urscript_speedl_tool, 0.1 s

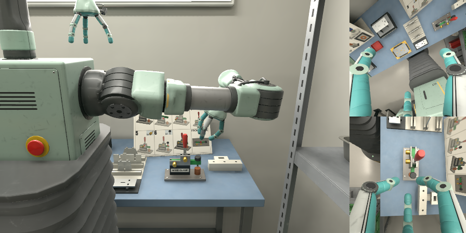R 123 345 907, -37 93 6, 45 12 89, 42, tips 0 -29 146, 25 15 147, -25 15 146. L -334 -30 965, 0 100 0, 100 0 0, 142, tips 0 82 147, 71 -41 147, -71 -41 147. Base. Camera 554, 0 28 96, 100 0 0

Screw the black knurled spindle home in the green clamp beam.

speedl(in_tool([0.001, -0.014, -0.045, 0.04, 0.05, -0.03]), a=5) # right
rq_move(180) # right
set_thumb([0.000, 0.000, 0.000]) # right
set_index([0.000, 0.000, 0.000]) # right
set_middle([0.000, 0.000, 0.000]) # right
speedl(in_tool([0.000, 0.000, 0.000, 0.00, 0.00, 0.00]), a=5) # left
rq_move(0) # left
set_thumb([0.000, 0.000, 0.000]) # left
set_index([0.000, 0.000, 0.000]) # left
set_middle([0.000, 0.000, 0.000]) # left
set_base([0.000, 0.000, 0.00])
